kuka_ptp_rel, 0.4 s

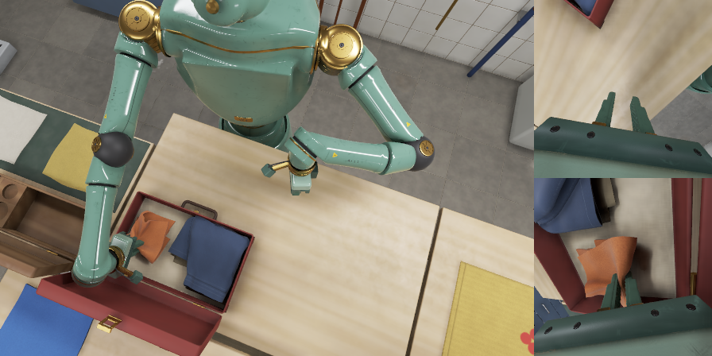R joints 82 11 -55 20 110 -130 -23, 595 -251 42, -35 10 -93, 91 -22 -36, 10. L joints 76 50 -65 139 123 -132 50, 377 188 156, 17 0 -99, -97 -17 -17, 28. Torso joints 285. Base. Camera 637 142 1060, -29 -4 -96, -14 99 0

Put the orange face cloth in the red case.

R: PTP_REL {A1 -1.87, A2 2.67, A3 0.37, A4 7.20, A5 1.73, A6 -2.06, A7 4.94}
R: GRIP(37.8)
L: PTP_REL {A1 0.10, A2 -0.08, A3 -0.09, A4 0.01, A5 0.05, A6 -0.04, A7 0.14}
